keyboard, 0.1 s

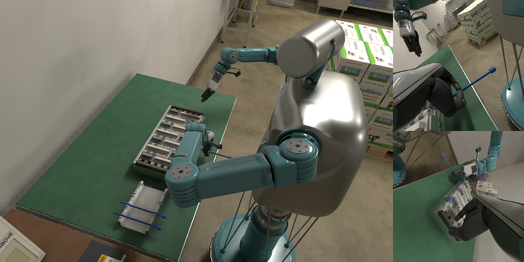R 103 787 1100, -40 91 12, -30 0 -95, 11, tips 16 29 124, 15 65 126, 6 44 74. L 126 872 828, 15 99 -4, -25 0 -97, 0, tips 18 -37 106, 19 -52 108, 7 -45 64. Base. Camera 911, 6 67 74, 100 -8 0

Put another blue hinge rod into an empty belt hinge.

-
